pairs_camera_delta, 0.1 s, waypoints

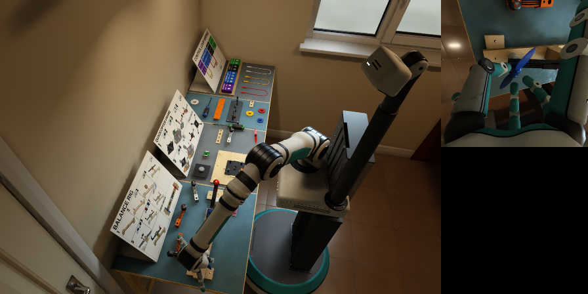R -87 460 1251, 6 36 93, 89 -45 11, 32, tips 0 -24 146, 113 -37 129, 14 20 146, -14 19 146, -113 -37 129. Base. Camera 1378, 1 -65 -76

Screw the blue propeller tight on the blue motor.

position x=+0 y=+1 z=+4 rotation rx=-0.8 ry=-3.0 rz=-8.0 grip=+1 thumb thumb_x=+0 thumb_y=+0 thumb_z=+0 index index_x=+0 index_y=+1 index_z=+0 middle middle_x=+0 middle_y=+0 middle_z=+0 ring ring_x=+0 ring_y=+0 ring_z=+0 little little_x=-1 little_y=+0 little_z=-1 | base forward=+0 left=+1 turn_left=+0.0
